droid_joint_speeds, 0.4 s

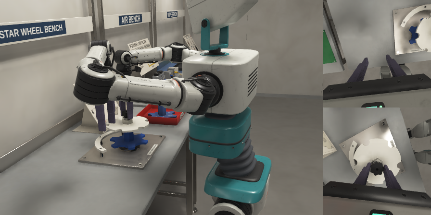R joints 97 18 -90 84 -84 93 2, 486 -50 173, 0 0 -100, -91 42 0, 46. L joints 115 56 -96 116 -70 98 -110, 383 238 246, 0 0 -100, 17 -99 0, 66. Torso joints 376. Base. Camera -247 1072 629, 42 -85 -31, -90 -44 -3

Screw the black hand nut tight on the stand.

[0.06, -0.01, -0.07, -0.01, 0.07, -0.04, 2.08, 0.74, 0.01, 0.00, 0.01, -0.01, 0.01, 0.01, 0.00, 0.49, -0.006, 0.000, 0.000, 0.000]
